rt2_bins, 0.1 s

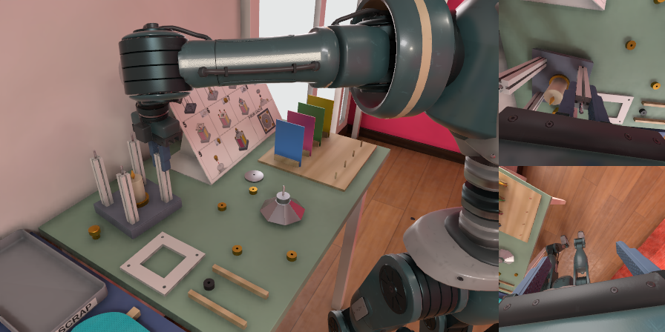R 357 -214 383, 0 0 -100, 0 -100 0, 110. L 306 585 127, 0 0 -100, -74 -67 0, 20. Base. Camera -458 493 614, 82 -12 -55, -15 -99 0

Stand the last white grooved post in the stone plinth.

0 128 128 128 128 128 128 0 128 128 127 128 128 128 233 128 128 128
